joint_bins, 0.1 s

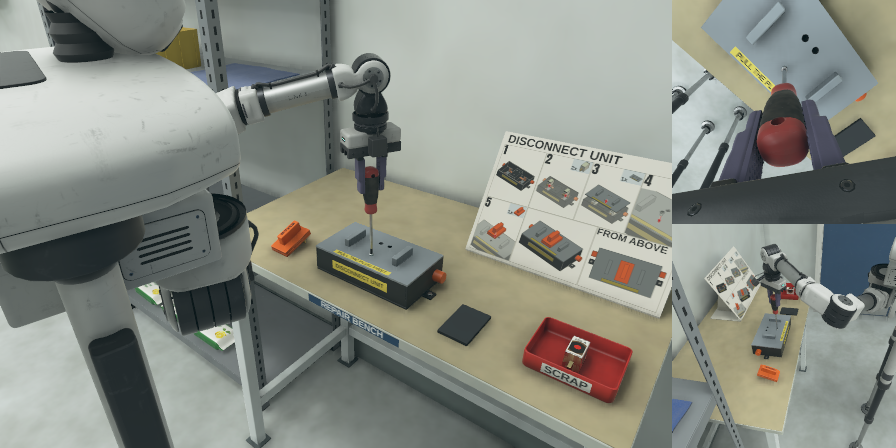R joints -80 105 74 104 -109 -101 76, 660 194 232, 1 -1 -100, 97 -24 1, 31. Torso joints 638. Base. Camera 100 -541 649, 47 74 -48, 83 -55 -3

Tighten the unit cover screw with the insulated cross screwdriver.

128 128 129 129 128 129 173 50 129 128 128 128
